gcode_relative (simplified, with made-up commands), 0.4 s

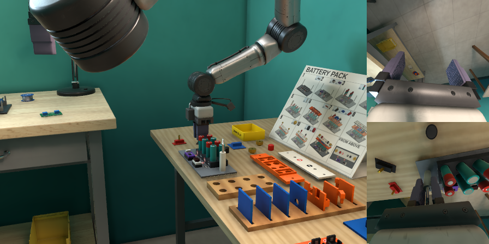R 277 -343 65, 0 0 -100, -51 86 0, 17. L 442 193 394, 0 0 -100, 0 100 0, 94. Base. Camera 56 836 439, 22 -94 -26, -97 -23 -1

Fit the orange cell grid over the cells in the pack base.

T1 G91 G1 X0.4 Y0.2 Z3.4 A0.0 B0.0 C0.0 S32.0
